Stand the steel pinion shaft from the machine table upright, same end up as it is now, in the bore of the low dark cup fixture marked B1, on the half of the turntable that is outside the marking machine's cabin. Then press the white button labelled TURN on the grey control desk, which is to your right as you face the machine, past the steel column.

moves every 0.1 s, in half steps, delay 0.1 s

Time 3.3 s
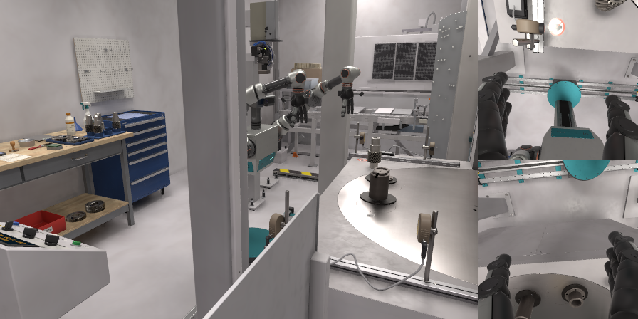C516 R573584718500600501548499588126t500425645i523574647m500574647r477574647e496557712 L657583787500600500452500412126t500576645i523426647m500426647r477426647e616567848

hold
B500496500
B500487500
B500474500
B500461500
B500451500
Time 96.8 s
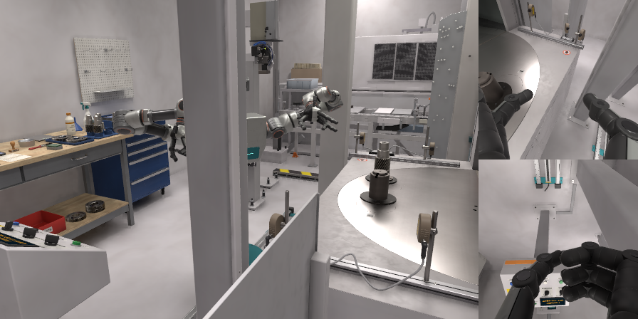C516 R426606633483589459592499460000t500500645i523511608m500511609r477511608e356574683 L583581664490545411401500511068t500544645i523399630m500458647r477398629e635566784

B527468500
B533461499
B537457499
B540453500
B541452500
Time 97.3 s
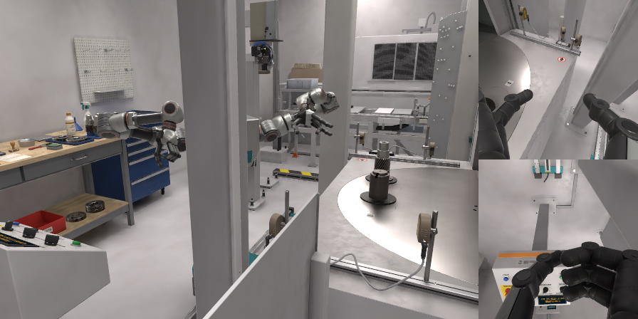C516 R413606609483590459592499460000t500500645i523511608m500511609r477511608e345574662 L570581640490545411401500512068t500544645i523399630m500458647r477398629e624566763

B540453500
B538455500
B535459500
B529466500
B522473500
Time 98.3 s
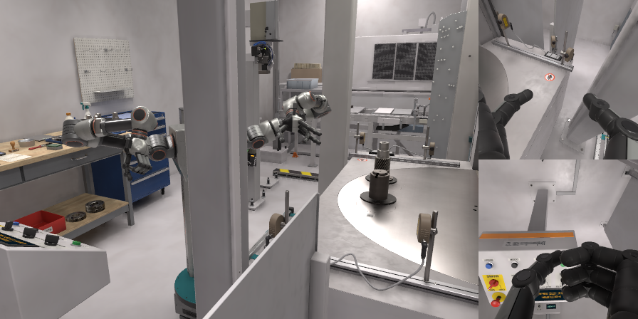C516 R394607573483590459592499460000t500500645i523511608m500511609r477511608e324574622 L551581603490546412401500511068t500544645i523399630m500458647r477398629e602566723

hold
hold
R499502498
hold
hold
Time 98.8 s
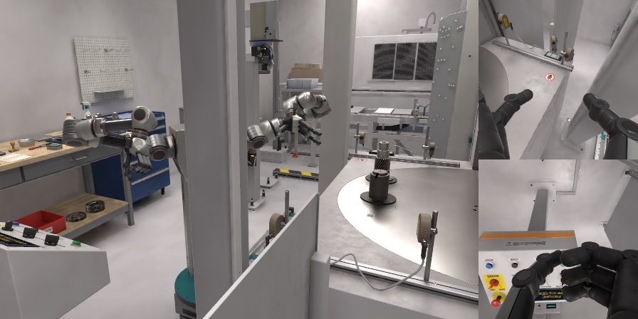C516 R394607573483590459592499460000t500500645i523511608m500511609r477511608e324574622 L551581603490545412401500512068t500544645i523399630m500458647r477398629e603566724

hold
R499500498
R494500494
R489500491
R481500482
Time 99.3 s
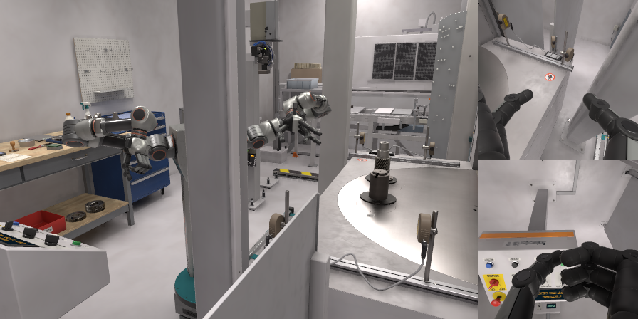C516 R393607572483590459592499460000t500500645i523511608m500511609r477511608e324574622 L551581603490545411401500512068t500544645i523399630m500458647r477398629e603566724

R472500473501502502500
R465502465
R459504460499502503500
R453504454499504503500
R450504449499504503500
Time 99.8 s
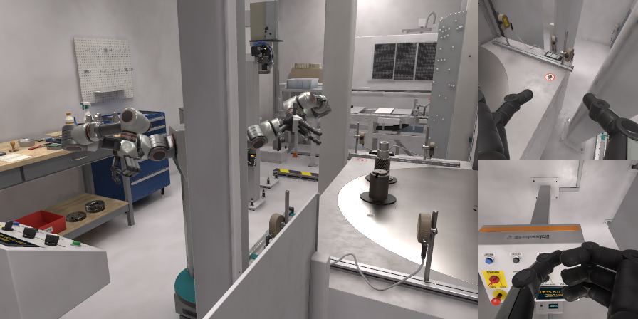C516 R384607563481590460591501459000t500500645i523511608m500511609r477511608e321579623 L551581603490545411401500512068t500544645i523399630m500458647r477398629e603566724

R447506446501502504500
R446508444501504504500e493510504
R446512444
R448512443499504503500
R449516445501504504500
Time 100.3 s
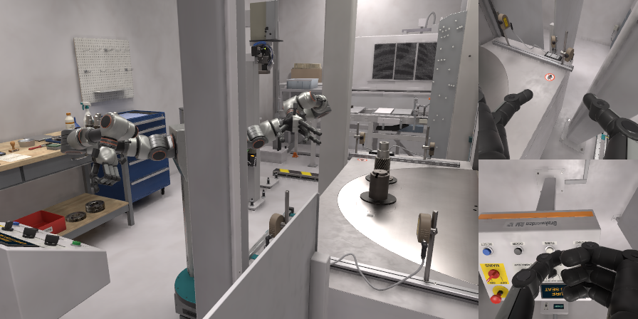C516 R369609548478590462590503456000t500500645i523511608m500511609r477511608e320584624 L551581603490545411401500512068t500544645i523399630m500458647r477398629e603566724

R451518448501504504500
R455518450499504506500
R460520454498504504500
R464522459499504503500
R467524462499504503500
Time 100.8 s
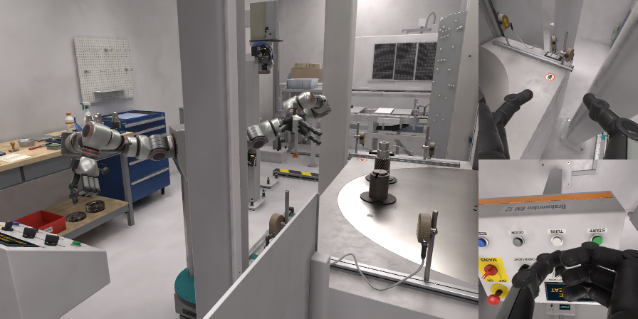C516 R356615535473590465587507452000t500500645i523511608m500511609r477511608e321585622 L551581603490545411401500511068t500544645i523399630m500458647r477398629e603566724

R473524467501502504500
R478524471501502504500
R482524476499504503500
R484524479499504503500e505514489
R489522483
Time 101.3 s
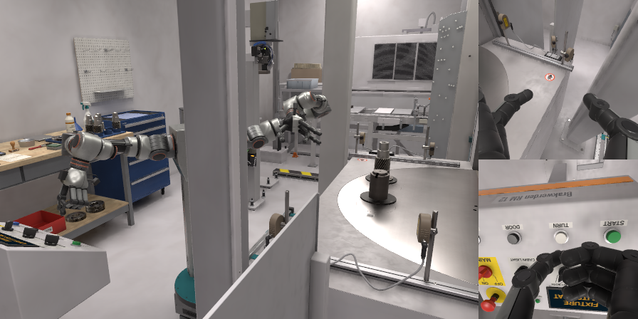C516 R349621527470589467585510449000t500500645i523511608m500511609r477511608e323585619 L551581603490545411401500511068t500544645i523399630m500458647r477398629e603566724

R491522487499502503500
R495516489
R497512492
R497510495500502500500
R498508497
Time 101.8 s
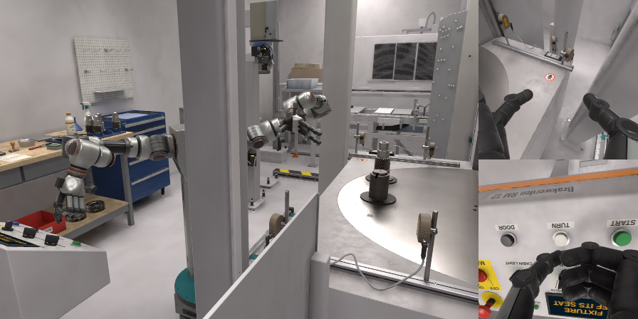C516 R347626523468589467585511448000t500500645i523511608m500511609r477511608e324587617 L551581603490545411401500511068t500544645i523399630m500458647r477398629e603566724

R499504498
hold
hold
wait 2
R498502504
R494508506
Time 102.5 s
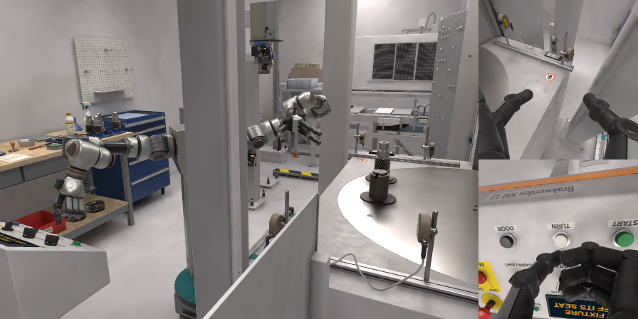C516 R347627523468589467584511447000t500500645i523511608m500511609r477511608e324588616 L551581603490545411401500511068t500544645i523399630m500458647r477398629e603566724

R493516500 L498500501
R494522492
R494524487
R495524489
R496520491
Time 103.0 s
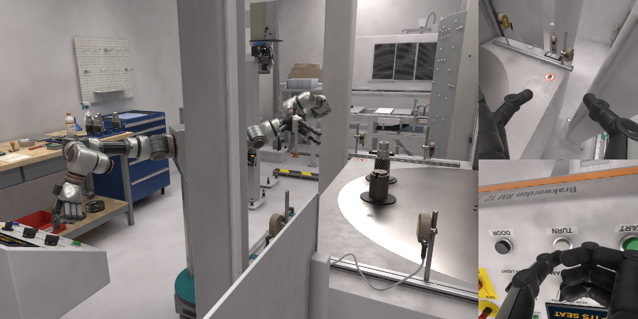C516 R345632522468589468584511447000t500500645i523511608m500511609r477511608e324589617 L551581604490545412401500511068t500544645i523399630m500458647r477398629e603566724

R496516493e501514494
R497512495
R497512495
R497510495
R497512495
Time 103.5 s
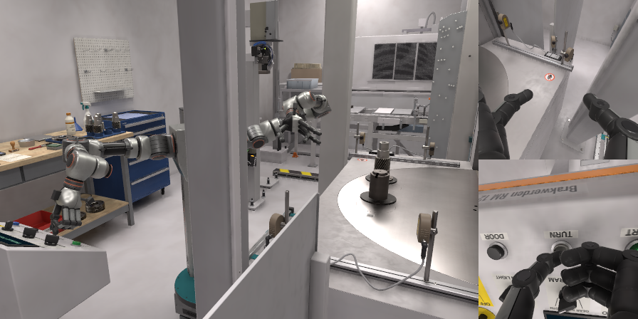C516 R344636520468589467584511447000t500500645i523511608m500511609r477511608e324591616 L551581604490545411401500512068t500544645i523399630m500458647r477398629e603566724

R497512495
R498512494
Rt500499501
hold
Rt500499501
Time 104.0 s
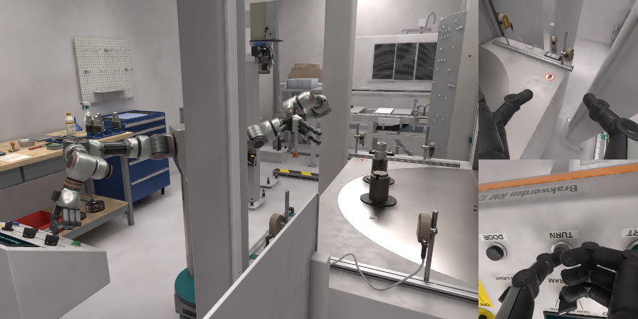C516 R344636520467589467584511447000t500501644i523511608m500511609r477511608e324592615 L551581604490545411401500512068t500544645i523399630m500458647r477398629e603566723

hold
Rt500499501
hold
hold
Rt500499501
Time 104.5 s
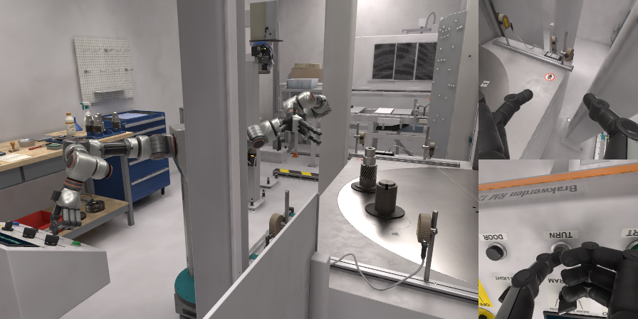C516 R344636520467589467584511447000t500500645i523511608m500511609r477511608e324592615 L551581604490545411401500511068t500544645i523399630m500458647r477398629e603566724

hold
hold
Rt500498502
hold
hold
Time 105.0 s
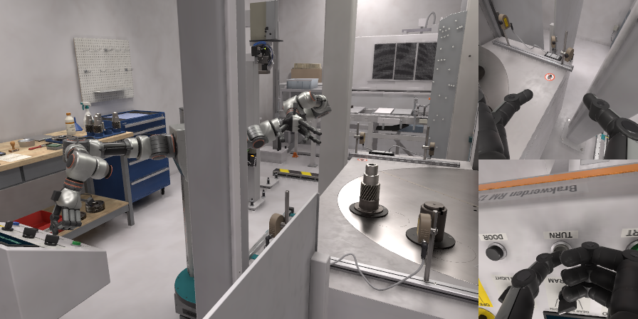C516 R344636520467589467584511447000t500500645i523511608m500511609r477511608e324592615 L551581604490545411401500511068t500544645i523399630m500458647r477398629e603566724

R497512495
hold
hold
R499506498
R501498502
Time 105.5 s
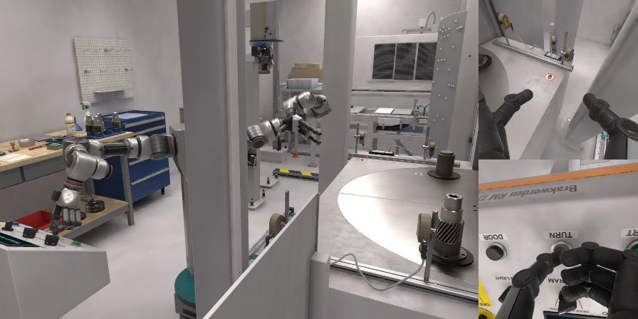C516 R344636520468589467584511447000t500500645i523511608m500511609r477511608e324592615 L551581604490545411401500511068t500544645i523399630m500458647r477398629e603566724

R506480508
R508464516
R510450522t500499500
R513440527t500501499
R516436528
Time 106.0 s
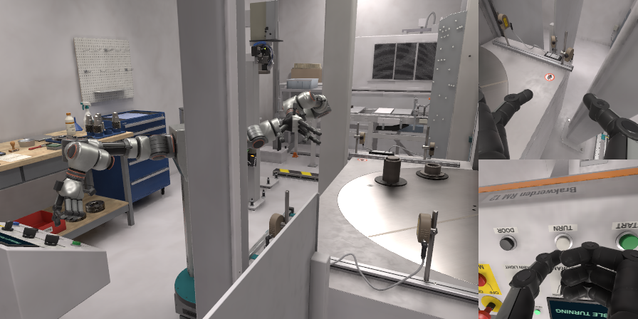C516 R346627524468589467584511447000t500499646i523511608m500511609r477511608e323591617 L551581604490545411401500512068t500544645i523399630m500458647r477398629e603566724

R517434529
R515434531e502476503
R514436529
R514442524
R514452522
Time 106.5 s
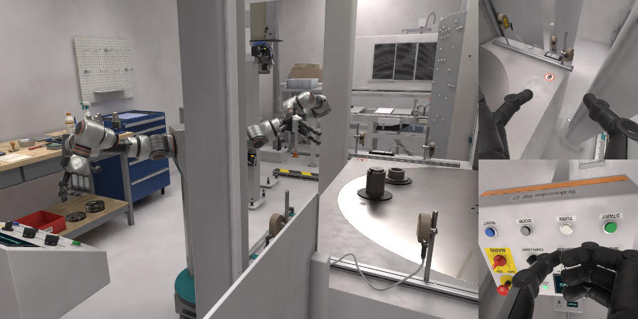C516 R351609532468589467584511447000t500500645i523511608m500511609r477511608e323586618 L551581604490545411401500512068t500544645i523399630m500458647r477398629e603566724

R511464517
R507476510
R502488503
hold
R500500500
